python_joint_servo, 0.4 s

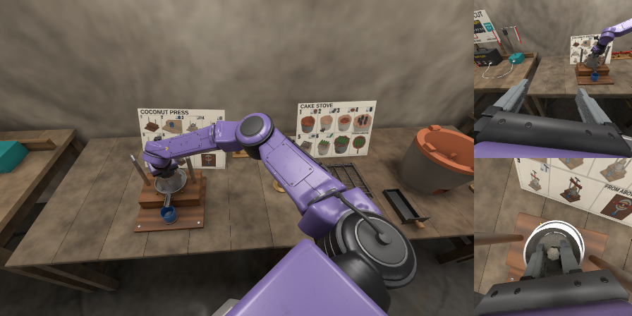R joints 92 17 62 65 65 64 48, 676 -122 153, 38 -6 -92, -16 -99 0, 30. L joints 143 4 -72 137 -136 133 138, 346 429 396, 85 -42 -32, -51 -81 -29, 94. Torso joints 781. Base. Head -38 47. Camera 113 -49 776, 53 -42 -74, -62 -79 0
right.servo_j([1.609, 0.292, 1.077, 1.128, 1.132, 1.110, 0.829])
right.gripper.move(0.030)
left.servo_j([2.500, 0.066, -1.254, 2.386, -2.381, 2.328, 2.407])
left.gripper.move(0.094)
torso.move(0.781)
base.move(0.000, 0.000, 0.000)
head.move(-0.665, 0.827)

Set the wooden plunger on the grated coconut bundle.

right.servo_j([1.652, 0.310, 1.080, 1.166, 1.141, 1.141, 0.819])
head.move(-0.663, 0.827)
